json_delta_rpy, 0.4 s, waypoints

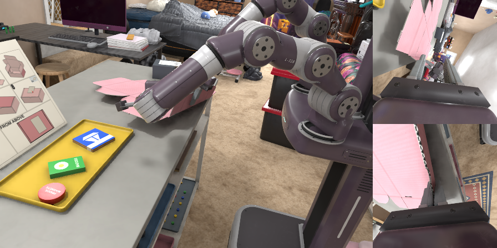R 499 30 864, 29 9 -95, -94 24 -26, 7. L 560 240 956, 28 -92 -26, 15 -23 96, 46. Base. Camera 287 979 1283, 20 -86 -47, -96 -27 10

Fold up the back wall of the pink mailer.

{"right": {"position": {"x": -9.5, "y": -18.8, "z": 1.3}, "rotation": {"roll": 0.7, "pitch": 0.2, "yaw": 11.5}, "grip": 0.00}, "left": {"position": {"x": 0.2, "y": 0.1, "z": -0.2}}}
